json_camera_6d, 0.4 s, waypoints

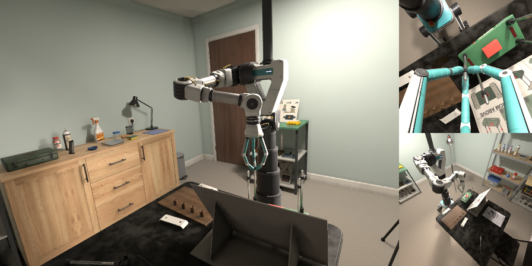R 252 156 934, 9 97 21, -17 22 -96, 9, tips 0 -11 198, 9 5 199, -10 6 198. Camera 1307, -8 -97 -22
{"arm": {"position": [0.252, 0.156, 0.934], "rotation": [0.981, -0.049, -0.186, -0.170, 0.223, -0.960], "gripper": 0.009, "thumb": [0.000, -0.011, 0.198], "index": [0.009, 0.005, 0.199], "middle": [-0.010, 0.006, 0.198]}}

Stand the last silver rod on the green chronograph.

{"arm": {"position": [0.253, 0.167, 0.936], "rotation": [0.982, -0.042, -0.183, -0.169, 0.228, -0.959], "gripper": 0.000, "thumb": [0.000, -0.001, 0.195], "index": [-0.006, -0.003, 0.192], "middle": [0.003, -0.003, 0.193]}}
